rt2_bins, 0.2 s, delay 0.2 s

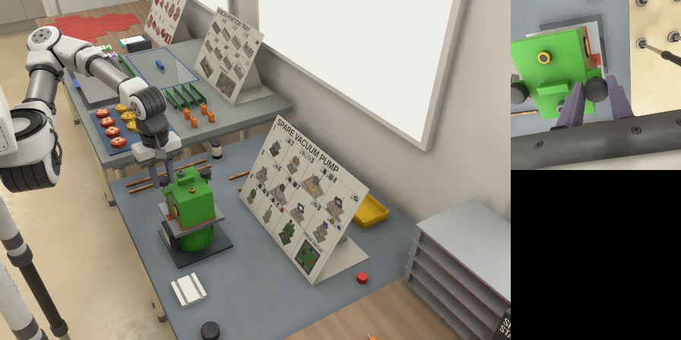R 517 -16 247, 0 0 -100, -100 -7 0, 29. Base. Camera 312 -935 953, 36 71 -60, 88 -48 -3

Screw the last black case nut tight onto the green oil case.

0 128 128 127 128 128 128 255 128 128 128
